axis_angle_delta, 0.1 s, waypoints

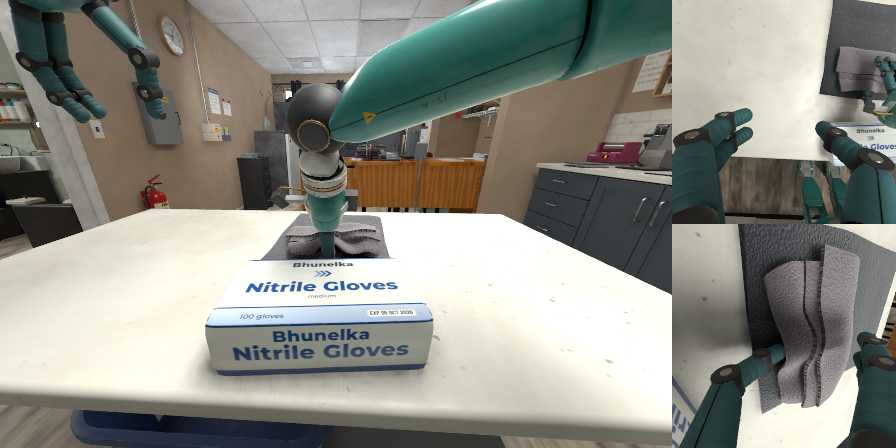R 582 35 886, 49 -1 -87, 87 0 49, 74, tips 0 -6 144, 12 85 142, -12 85 142. L 499 291 1112, 30 0 -95, 1 -100 0, 70, tips 0 44 146, 12 -42 147, -12 -43 147. Head 3 20. Camera 201 5 1070, 94 5 -34, 5 -100 0

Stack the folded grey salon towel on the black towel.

right position: -1.0 -0.1 1.8; rotation: 0.05 1.00 0.00 2.0; gripper: 7.4; thumb: 0.0 0.0 0.0; index: 0.0 -0.1 0.0; middle: 0.0 -0.1 0.0
left position: 0.0 0.0 0.1; rotation: 0.59 0.78 0.20 0.2; gripper: 6.9; thumb: 0.0 0.0 0.0; index: 0.0 0.0 0.0; middle: 0.0 0.0 0.0
head: -0.7 -0.1
